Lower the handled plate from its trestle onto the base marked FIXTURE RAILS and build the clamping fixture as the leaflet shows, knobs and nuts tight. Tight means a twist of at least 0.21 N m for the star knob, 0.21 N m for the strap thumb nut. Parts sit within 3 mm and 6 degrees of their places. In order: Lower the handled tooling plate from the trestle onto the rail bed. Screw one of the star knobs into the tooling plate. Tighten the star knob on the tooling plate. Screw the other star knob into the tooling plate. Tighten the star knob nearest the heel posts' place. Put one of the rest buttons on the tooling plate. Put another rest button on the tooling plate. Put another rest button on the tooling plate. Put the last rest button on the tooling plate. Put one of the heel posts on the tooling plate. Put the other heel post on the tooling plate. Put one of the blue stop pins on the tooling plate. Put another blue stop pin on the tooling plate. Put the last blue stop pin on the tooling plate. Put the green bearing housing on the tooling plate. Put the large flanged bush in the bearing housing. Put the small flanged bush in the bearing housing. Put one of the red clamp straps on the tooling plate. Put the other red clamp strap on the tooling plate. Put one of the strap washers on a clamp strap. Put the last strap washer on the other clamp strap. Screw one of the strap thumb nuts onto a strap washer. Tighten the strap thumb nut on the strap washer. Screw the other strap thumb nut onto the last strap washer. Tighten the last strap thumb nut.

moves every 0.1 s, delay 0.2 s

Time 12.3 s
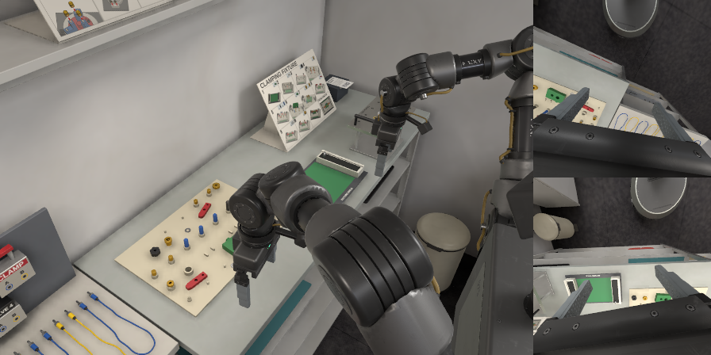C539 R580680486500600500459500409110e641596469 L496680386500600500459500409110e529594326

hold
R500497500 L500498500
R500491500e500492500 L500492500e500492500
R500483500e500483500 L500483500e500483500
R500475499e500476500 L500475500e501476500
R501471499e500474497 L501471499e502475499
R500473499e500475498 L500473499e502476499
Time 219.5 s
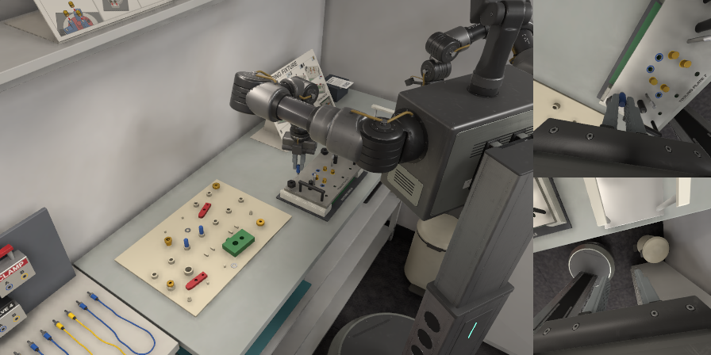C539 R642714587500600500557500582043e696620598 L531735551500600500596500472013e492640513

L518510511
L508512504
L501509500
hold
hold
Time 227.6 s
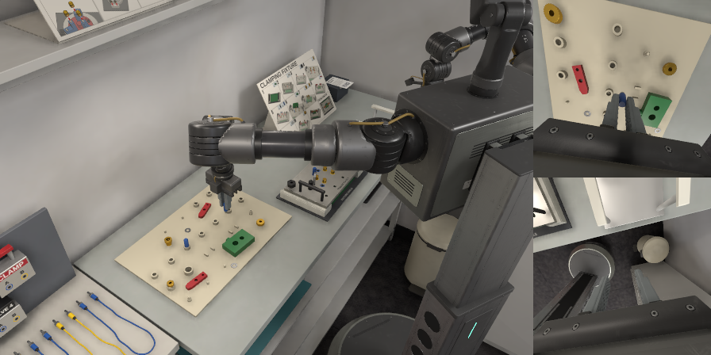C539 R642714587500600500557500582043e696621598 L470740509500600500577500436013e469642454

L547493534500505500500
L547493534500504499500
L547493534500504499500e512495546
L547493534500505500500
L547493534500505500500
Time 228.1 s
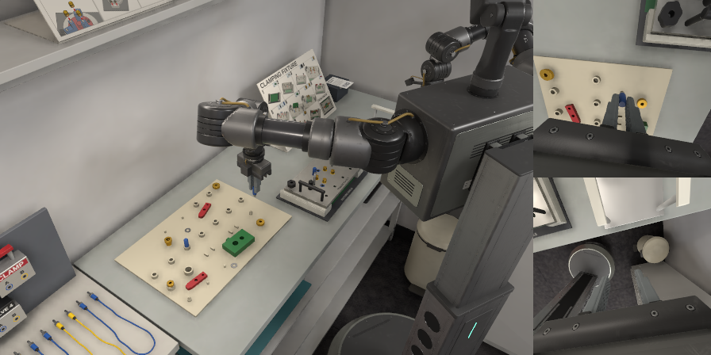C539 R642714587500600500557500582043e696621598 L493737525500600500572500431013e471641473

L547493534500505500500
L547494533500505500500
L547495534500505499500
L547495534500505499500
L547495534500504500500e532495545
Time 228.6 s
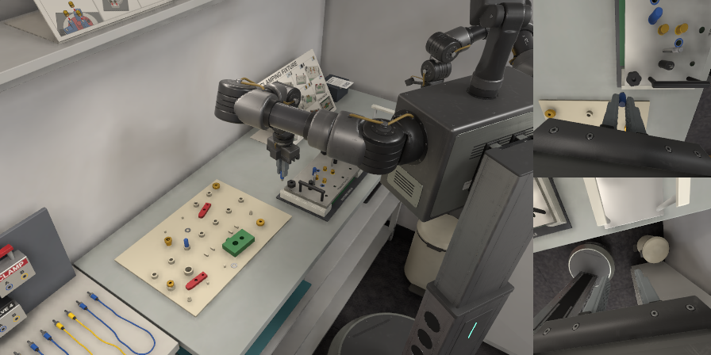C539 R642714587500600500557500582043e696621598 L516734542500600500566500425013e481639497

L547495533500504500500
L546497533501505500500
L543502531501505500500
L534508525
L524515517500502500500
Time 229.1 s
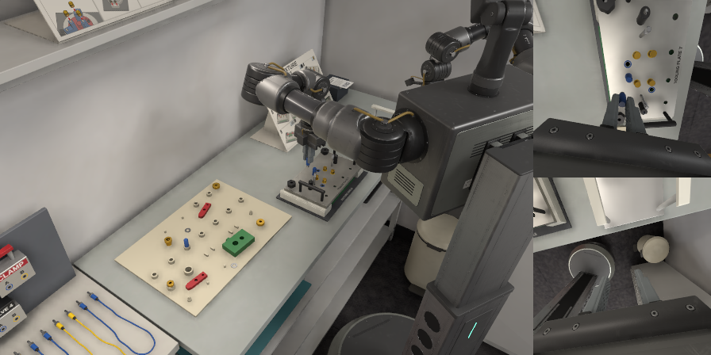C539 R642715587500600500557500582043e696621598 L540732559500600500559500420013e497638519

L512518509
L504517503
L500510500
L500504499
L500500500
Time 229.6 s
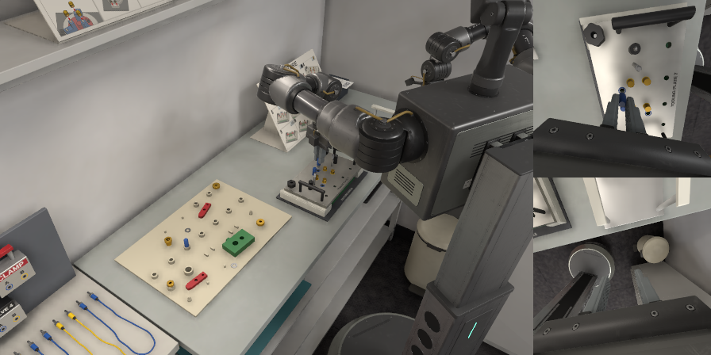C539 R642715587500600500557500582043e696620598 L548740565500600500557500418013e508644528

hold
hold
hold
L500504499
L500508499
L500510500
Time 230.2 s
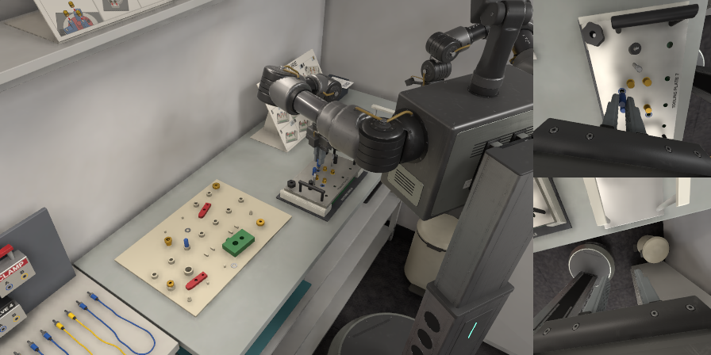C539 R642715587500600500557500582043e696620598 L548740565500600500557500418013e508645528

L500509500
L500506500
hold
hold
hold
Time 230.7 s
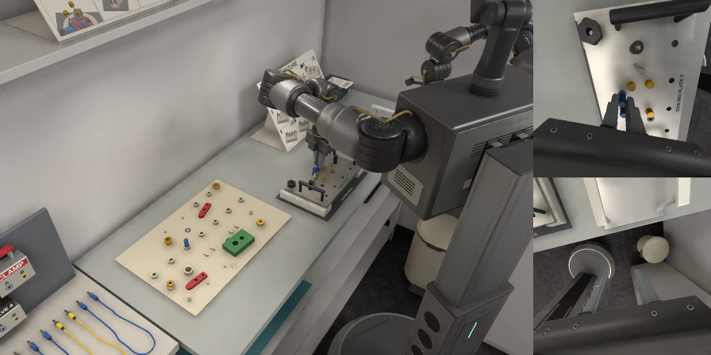C539 R642715587500600500557500582043e696620598 L548744565500600500557500418013e509647528

L500503500
L500506500500500500514
L500505499500500500508
L500502499
hold
hold
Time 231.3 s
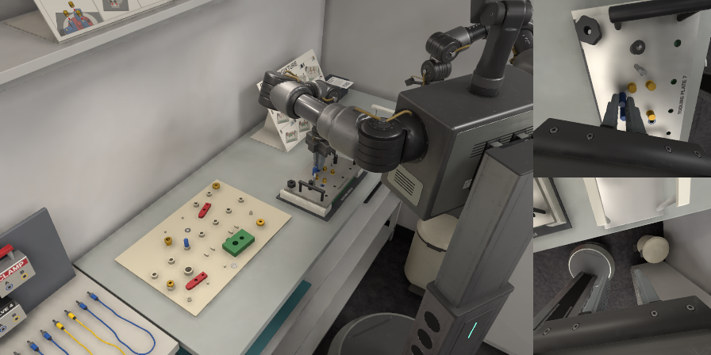C539 R642714587500600500557500582043e696620598 L548746565500600500557500418016e509649528

hold
L499492500
L497484498
L489479492500498500505
L479481483500496500500
L467485474500495500500
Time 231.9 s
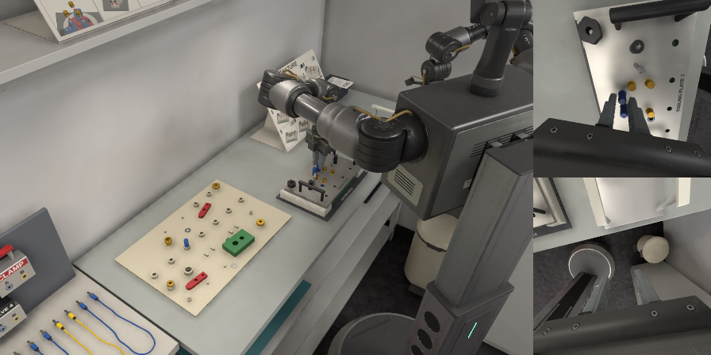C539 R642715587500600500557500582043e696620598 L548743565500600500557500418021e508647528

L459488468500495500497
L456491465500494500500
Re501500500 L455492465500494500500e464489458
L456495464499494500500
L456498464499494500500
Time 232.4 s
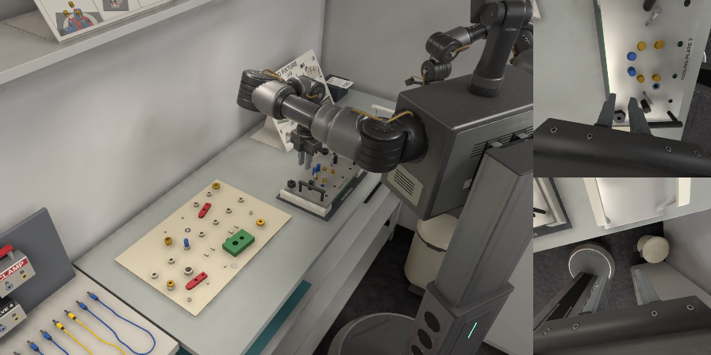C539 R642714587500600500557500582043e696621598 L532736553500600501564501423023e492641514

L455500464499493500500
L454502464500493500500
L454502464500494500500
L454502464500494500500
L455501464500494500500
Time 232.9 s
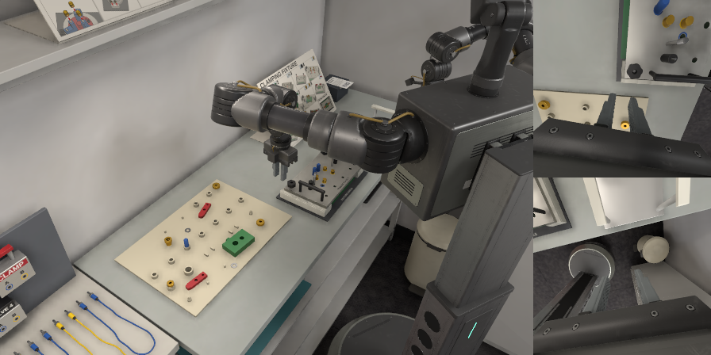C539 R642714587500600500557500582043e696621598 L510735535500600500572500431023e477639491

L455501464500494500500e488497450
L456501464500494500500
L455501465499494501500
L455501464499493501500
L454501465500494500500
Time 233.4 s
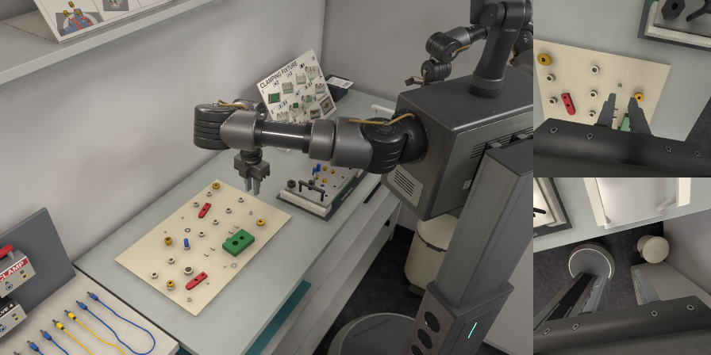C539 R642714587500600500557500582043e696621598 L487735517501600501579500438023e470639465

L455502464500494500500
L455502464500494500500
L455501464500493501500
L455501464500493501500
L456502465500494501500
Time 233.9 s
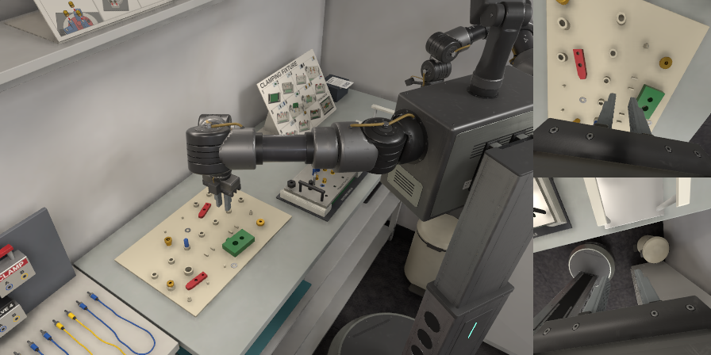C539 R642714587500600500557500582043e696621598 L465736500501600500585500447023e469641445

L457503466500494500500
L462504471500495500500
L471506477e499499497
L483510486499498501500
L492511495
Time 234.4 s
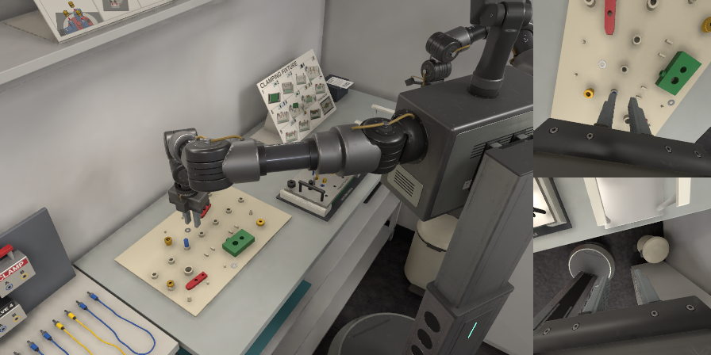C539 R642714587500600500557500582043e696621598 L443737483501600501590500456023e470643435

L499509499
hold
L500501500
hold
hold
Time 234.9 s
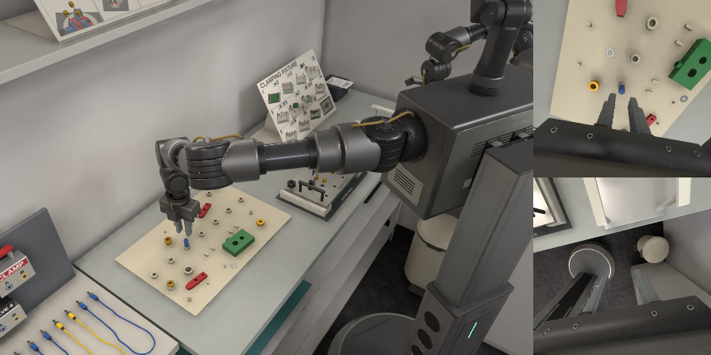C539 R642715587500600500557500582043e696620598 L438742479500600500591500458023e470643436

hold
hold
hold
L500510500
L500521501
L500528501
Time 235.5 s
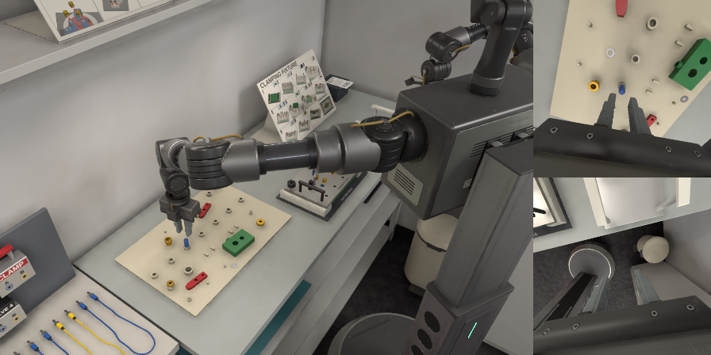C539 R642714587500600500557500582043e696620598 L438742479500600500591500458023e470643436

L500525501
L500516499
L501506500
hold
L500500500
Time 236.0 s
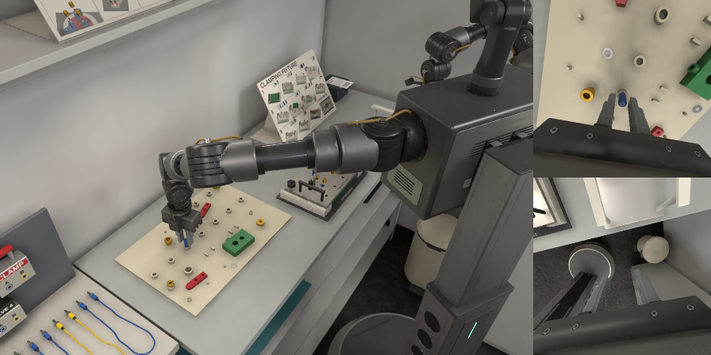C539 R642715587500600500557500582043e696620598 L438753479500600500591500458023e470647440

hold
L500500500500500500477
hold
hold
hold
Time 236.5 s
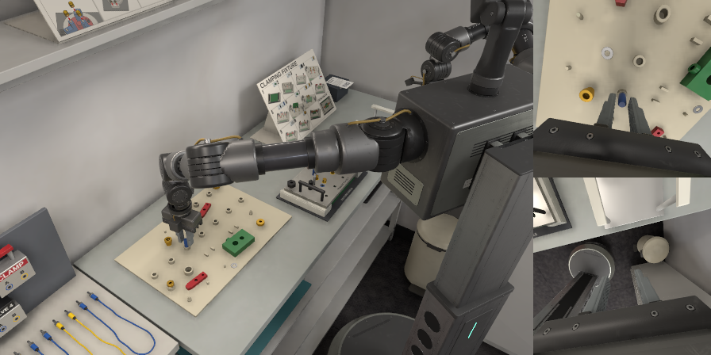C539 R642715587500600500557500582043e696620598 L438753479500600500591500458023e470647440

hold
hold
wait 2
L500492500
L502483501
L509477505500501500500
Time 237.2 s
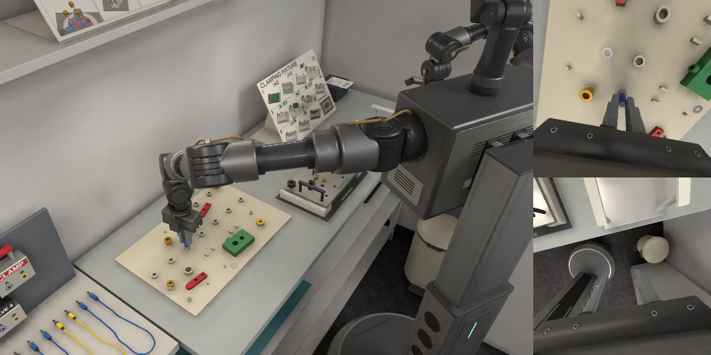C539 R642714587500600500557500582043e696620598 L438753479500600500591500458013e470647440

L518476510500502500500
L532479518500503500500
L543484525500504499500
L549488529500505499500
Re500500499 L550490529500505499500e498494514
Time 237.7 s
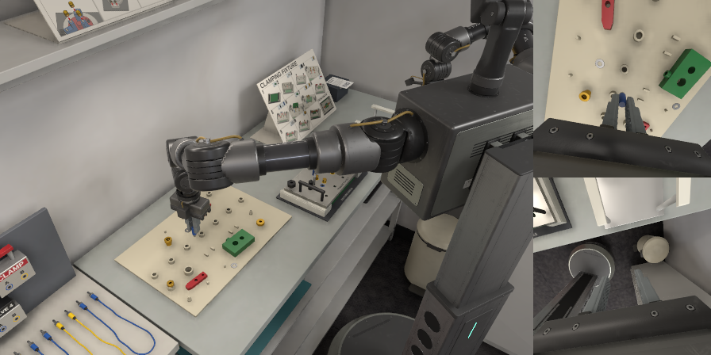C539 R642714587500600500557500582043e696620598 L447742484499600500589501455013e470644436

L552490530500504500500
L552490530500504500500
L552490530500504499500
L552490530500505499500
L552490529500505499500
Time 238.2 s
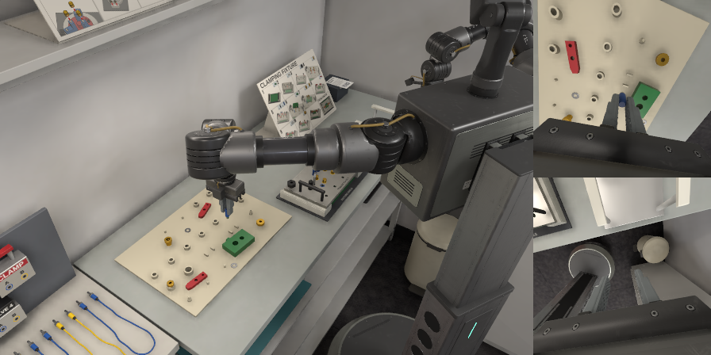C539 R642714587500600500557500582043e696620598 L472737499499600500586501449013e469641443

L551490530500504500500e502492545
L551491530500504500500e505491551
L551490530500505500500
L552490529500505499500
L552490529500504499500
